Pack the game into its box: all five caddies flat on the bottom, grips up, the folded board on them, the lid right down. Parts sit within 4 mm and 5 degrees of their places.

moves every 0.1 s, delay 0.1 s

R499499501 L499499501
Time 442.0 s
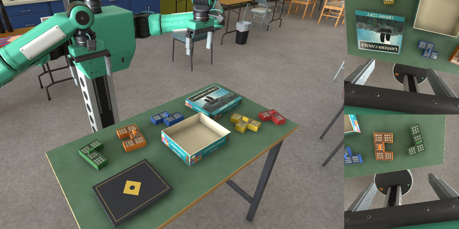C536 R430595441500600500422500437110e352581410 L529590497500600500422500437110e556575576

B504501500
B514505500
B527509500
B538512500
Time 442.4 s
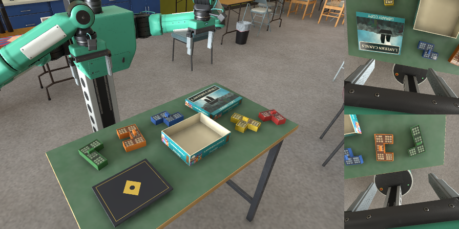C536 R432595440501600500422500437110e354581408 L531589495500600500422500437110e558575575

B545514500
B546516500
B542514500
B534511501
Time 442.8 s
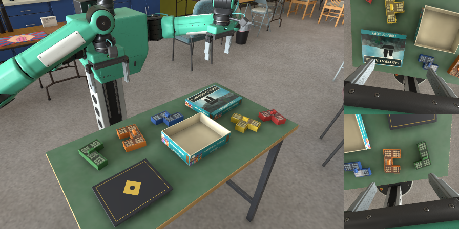C536 R450596428500600500422500437110e370581398 L549591483500600500422500437110e573575564

B523507501
hold
hold
hold
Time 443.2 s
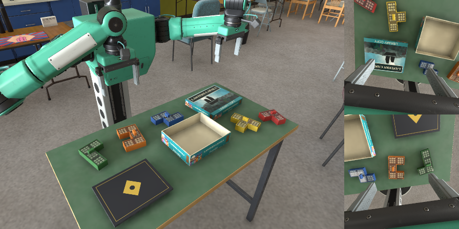C536 R457596424500600500422500437110e379581392 L556591480499600500422500437110e582575559

hold
hold
hold
hold
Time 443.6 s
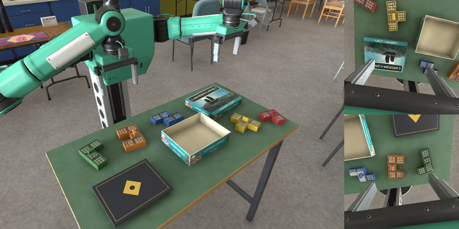C536 R456595424500600500422500437110e379581393 L555590480500600500422500437110e582575559

hold
hold
hold
R498501500500501500492 L501501500500500500492
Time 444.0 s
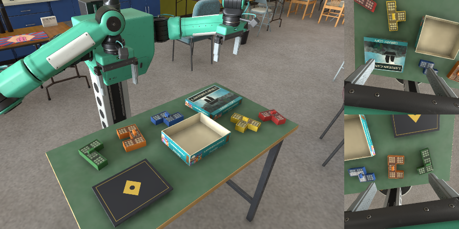C536 R456595424500600500422500437110e379581393 L555590480500600500422500437110e582575559

R493508499500508500500e486495502 L505510498500499500500e501500505
R485517498500516500487e470488505 L511521496500497500478e501497509
R477527497500525500500e458488508 L518531494500495500500e500493511
R471535495500532500485e456499510 L524538491500494500485e500493510
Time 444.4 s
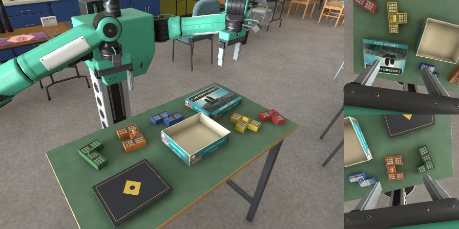C536 R452601423500600500413500450089e372578393 L559596478500600500424500435088e582575561

R470540493500536500500e456512510 L526543489500494500500e501503505
R470541492500536499486e458517511 L526546488499494499485e501514498
R469541493500536500500e458517514 L527548489499494499500e502519496
R467539493500536500485 L528546490499493500486
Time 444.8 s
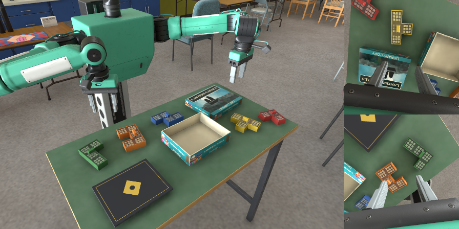C536 R440618420500600500400500500060e353581398 L570615473500600500430500428058e583576564

R466540494500536500500 L527546490500493500500
R467542494500535500492 L526547489500494500492
R472544494499531500500 L522548490499495499500
R478545494499524500500 L518547494499496499500
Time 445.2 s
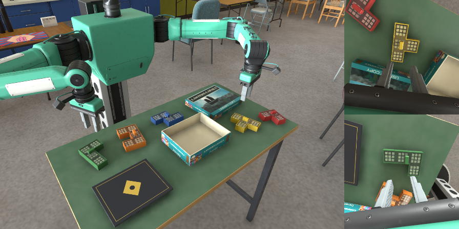C536 R426636417500600500413500550037e335587406 L582635469499600501437500422036e583584562

R486538496500515500500 L511539498e500513495
R493527498500507500500e494504504 L504528499
R498514500 L500514500e499507497
R500503501500500500503e502497499 Le501505498
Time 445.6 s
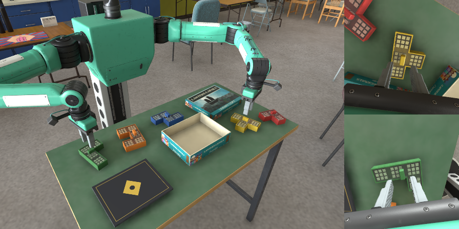C536 R421650415500600500425500566037e328592411 L586650467500600500439500421036e583590561

hold
R499499501500500500497
hold
hold
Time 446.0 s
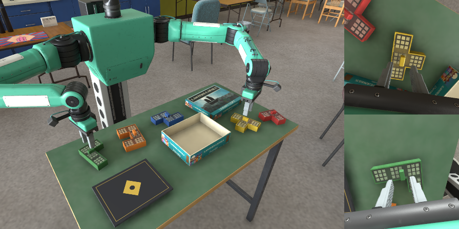C536 R421651415500600500425500566035e328591411 L585651467500600500439500421036e583591561

hold
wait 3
R500498501 L500498501
hold
hold
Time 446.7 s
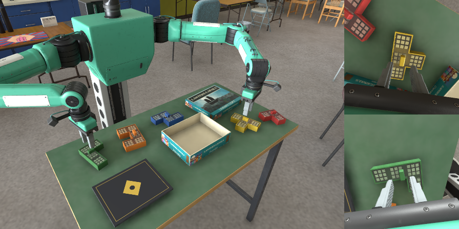C536 R421651415500600500425500566035e328591411 L585651467500600500439500421036e583591561

hold
R499510502
R499519502
R499522502
R499519501500499500490
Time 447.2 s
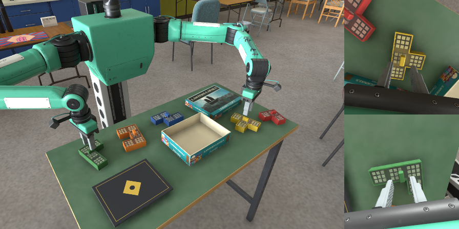C536 R421655415500600500425500566035e328592411 L585651467500600500439500421036e583591561

R499513501
R499508501
R499503501
hold
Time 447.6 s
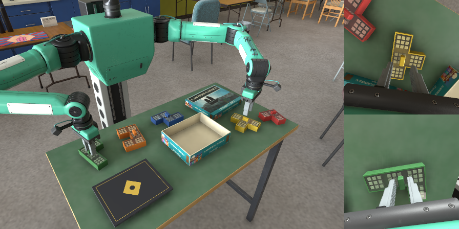C536 R420661415500600500424500565025e328594411 L585651467500600500439500421036e583591561

hold
R499499501499500500475
hold
hold
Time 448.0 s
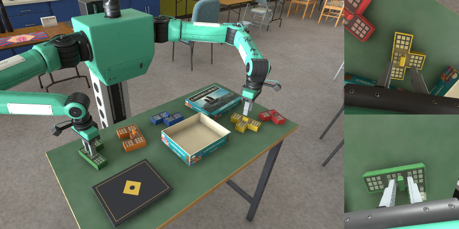C536 R420661415500600500424500565019e328594411 L585651467500600500439500421036e583591561

hold
R500494501
R500484501
R500472501
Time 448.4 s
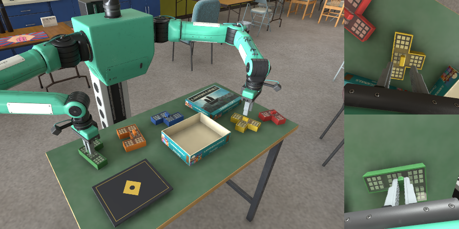C536 R420660415500600500424500565011e328594411 L585651467500600500439500421036e583591561

R500463501
R500463501
R500468501
R500479501
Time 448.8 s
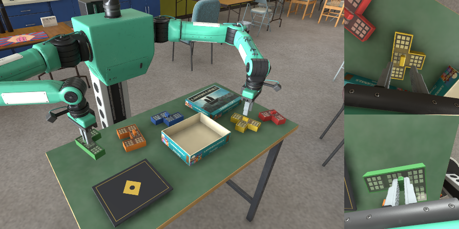C536 R420646415500600499424500565011e327591411 L585651467500600500439500421036e583591561

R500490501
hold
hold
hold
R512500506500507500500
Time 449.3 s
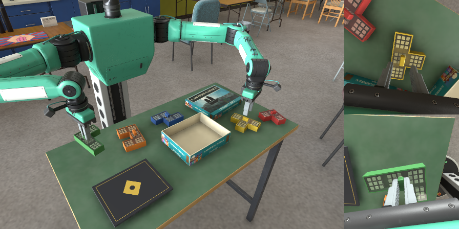C536 R420642415500600500424500565011e328590411 L585651467500600500439500421036e583591561

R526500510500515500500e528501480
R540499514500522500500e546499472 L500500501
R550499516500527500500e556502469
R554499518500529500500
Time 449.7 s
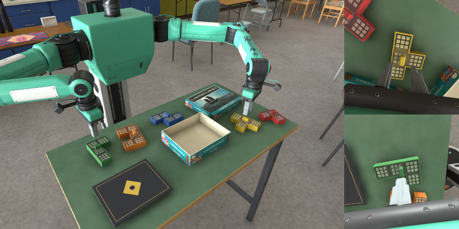C536 R430642419500600500438500578000e339590404 L585650467500600500439500421036e583590561

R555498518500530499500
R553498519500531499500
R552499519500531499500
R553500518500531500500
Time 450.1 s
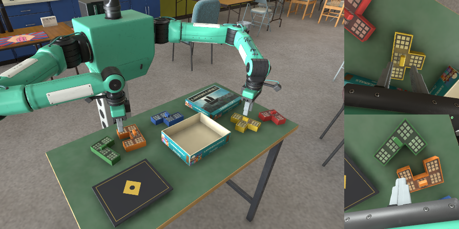C536 R453642426499600500477500597000e366591394 L585651467500600500439500421036e583591561

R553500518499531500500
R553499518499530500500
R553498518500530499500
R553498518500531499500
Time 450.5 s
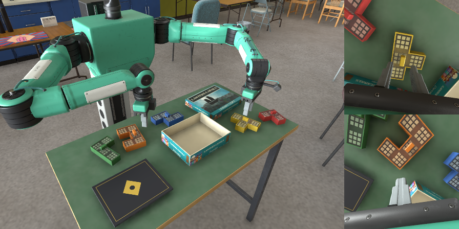C536 R476642434499600500521500598000e393592392 L586651467500600500439500421036e583591561

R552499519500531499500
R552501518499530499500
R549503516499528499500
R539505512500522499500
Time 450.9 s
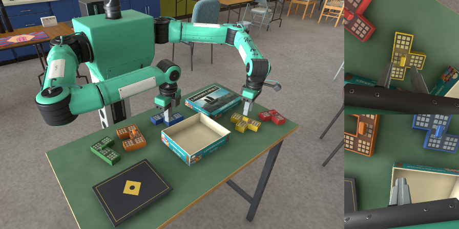C536 R498642442499600500562500579000e417593397 L586651467500600500439500421036e583591561

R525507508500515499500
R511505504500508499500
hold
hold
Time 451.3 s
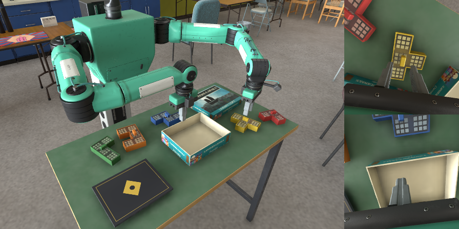C536 R511645446499600500579501562000e429594402 L586651468500600500439500421036e583591561

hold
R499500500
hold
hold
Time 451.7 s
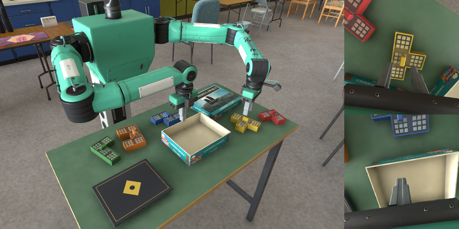C536 R511645446500600500579500562000e429595402 L586651468500600500439500421036e583591561

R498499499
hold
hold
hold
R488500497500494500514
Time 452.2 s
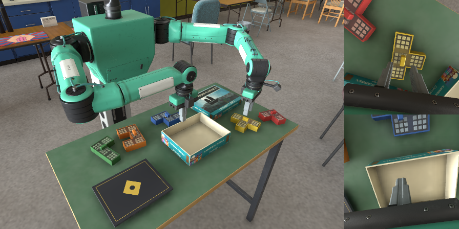C536 R511645445500600500579500562000e429595402 L586651468500600500439500421036e583591561

R477500494500486500508
R464500490500478500500
R456500488500472500505
R451500486500469500500
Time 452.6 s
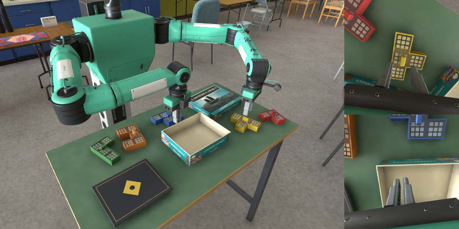C536 R503645443500600500566500575006e421595399 L586651468500600500439500421036e583591561

R451499486500468500509
R451499486500468500500
R450500486500468500504
R448501486500468501500
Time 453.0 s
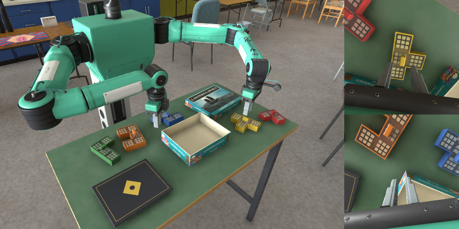C536 R483645437500600500525500597016e401595393 L586651468500600500439500421036e583591561

R448501485500468501505
R449501485500468501500
R450500485501468500504
R450500485501468500500e442495511
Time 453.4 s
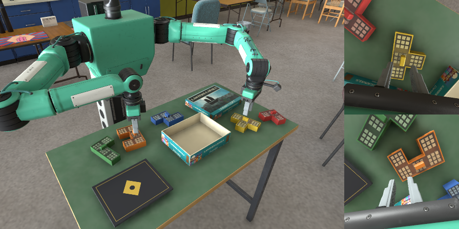C536 R461646430500600499479501598025e376595393 L585651467500600500439500421036e583591561

R450501485500468500505
R451503486500468501500
R455506487500471501500
R468510491500479500500
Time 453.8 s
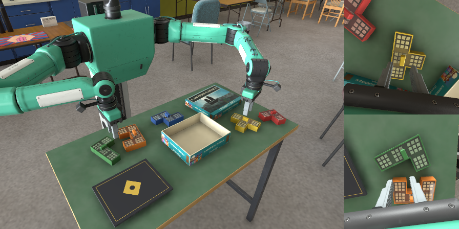C536 R440647424500600500437500578034e351593399 L585651467500600500439500421036e583591561

R481512496500487500500
R492508499500494501500
hold
hold
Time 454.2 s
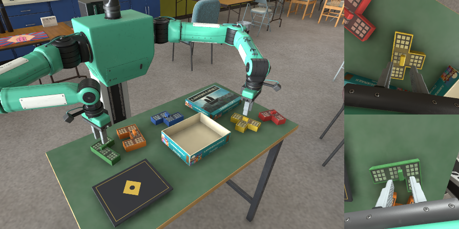C536 R431651421500600500421500562034e339594404 L585651467500600500439500421036e583591561

R499499501
R499500501
R500508500
R500517500
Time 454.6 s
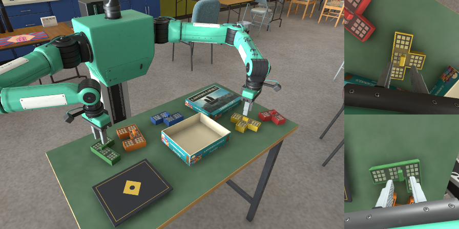C536 R431651421500600500421500562034e340594404 L585651467500600500439500421036e583591561

R500521500
R500518500499500500491
R500513501
R500508501
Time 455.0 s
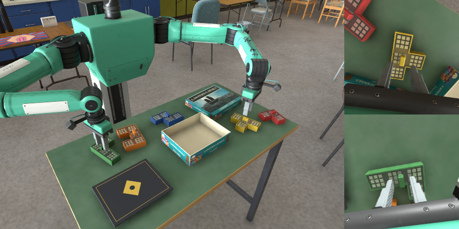C536 R431659420499600500421500562031e340597404 L585651467500600500439500421036e583591561

hold
R499500501
R499499501500500500475
hold
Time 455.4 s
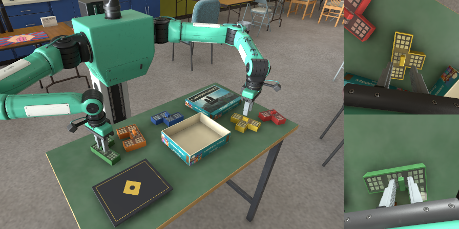C536 R431661420499600500421500562025e340598404 L585651467500600500439500421036e583591561

hold
hold
R500498501
R500489501
R500478501
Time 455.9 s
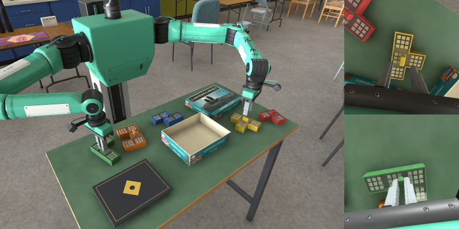C536 R431661420499600500421500562011e340598404 L585651467500600500439500421036e583591561

R499468501e499488499
R499464501e499486499
R499466500e500489499
R499473500e501491499 Le500501498
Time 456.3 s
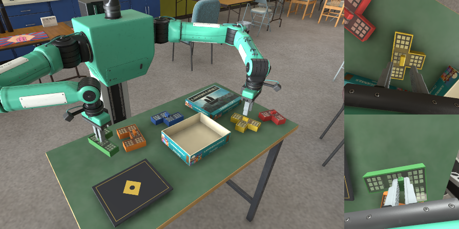C536 R431650420500600500421500562011e340593404 L585651467500600500439500421036e583591561

R499485500
R500494501
hold
hold
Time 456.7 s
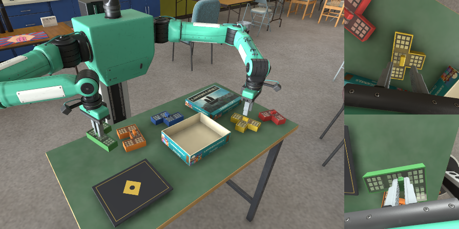C536 R431643420499600500421500562011e340591403 L585651467500600500439500421036e583591561

hold
hold
hold
R500498501
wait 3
R512499505500508499500
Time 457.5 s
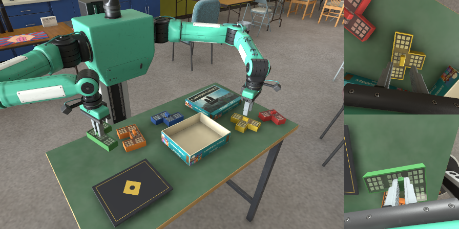C536 R431642420499600500421500562011e340591403 L585651467500600500439500421036e583591561

R526499509500517499500
R540499513500526500500
R549499516500531500500e559501478
R554498518500534500500 Le500501498
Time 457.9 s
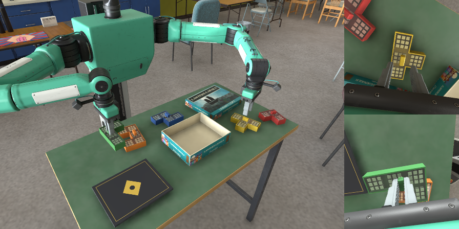C536 R443642424500600500442500581011e352592398 L585651467500600500439500421036e583591561

R555497518500536500500
R554498518500536499500
R553502517500536499500
R554501516499536499500
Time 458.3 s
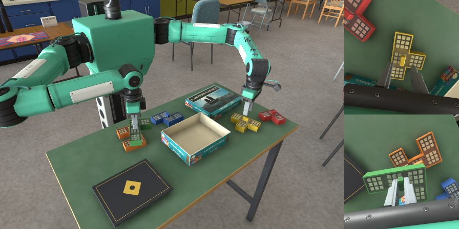C536 R467642432499600500490500599011e380591392 L585651467500600500439500421036e583591561

R554500516499536500500
R554500518500536500500
R554500519500536499500
R552500518500536499500
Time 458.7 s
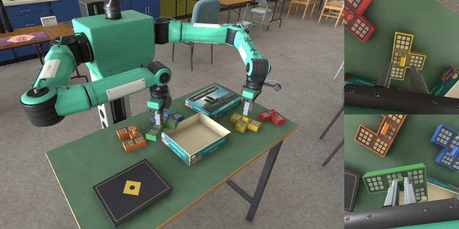C536 R490643439499600500541500591011e406592394 L586651467500600500439500421036e583591561

R549501516500534499500
R538504513499526499500
R525507509499518499500
R512505504500510499500
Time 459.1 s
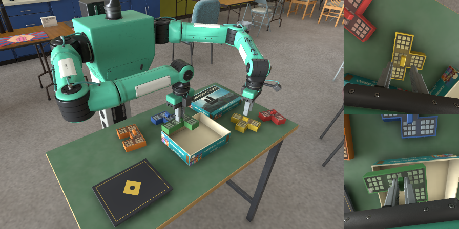C536 R509644446499600500576501565011e426593400 L586651468500600500439500421036e583591561

hold
hold
hold
hold
